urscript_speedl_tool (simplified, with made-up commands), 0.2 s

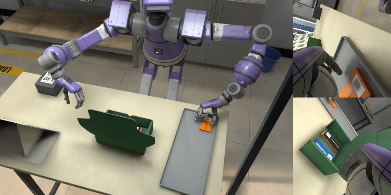R -357 926 812, -11 94 -34, 95 0 -30, 43, tips 15 18 124, 21 75 125, 4 76 125, -12 76 122. L 276 1091 823, -22 82 -52, 93 2 -36, 44, tips 15 -6 124, 15 -87 126, 6 -43 74, -10 -40 66. Base. Camera 1916, -1 74 67, 100 2 0

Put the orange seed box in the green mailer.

right: speedl(in_tool([0.000, 0.000, 0.000, 0.00, 0.00, 0.00]), a=5)
right: rq_move(141)
right: set_thumb([0.000, 0.000, 0.000])
right: set_index([0.000, 0.000, 0.000])
right: set_middle([0.000, 0.000, 0.000])
right: set_ring([0.000, 0.000, 0.000])
left: speedl(in_tool([0.000, 0.000, 0.000, 0.00, 0.00, 0.00]), a=5)
left: rq_move(141)
left: set_thumb([0.000, 0.000, 0.000])
left: set_index([0.000, 0.000, 0.000])
left: set_middle([0.000, 0.000, 0.000])
left: set_ring([0.000, 0.000, 0.000])
set_base([0.000, 0.000, 0.00])
